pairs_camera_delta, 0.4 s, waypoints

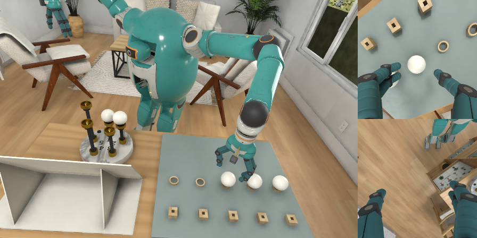R -554 -412 953, -10 78 62, 79 43 -43, 126, tips 0 -75 146, 12 74 147, -12 74 147. L 177 170 697, -10 78 62, -82 -41 39, 67, tips 0 43 145, 12 -41 146, -12 -41 147. Base. Camera 646, 10 -78 -62

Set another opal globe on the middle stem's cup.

R: position x=+0 y=+0 z=+0 middle middle_x=+0 middle_y=+0 middle_z=+0 | L: position x=-3 y=+36 z=+29 rotation rx=-0.2 ry=-0.5 rz=-0.7 thumb thumb_x=+0 thumb_y=+0 thumb_z=+0 index index_x=+0 index_y=+0 index_z=+0 middle middle_x=+0 middle_y=+0 middle_z=+0
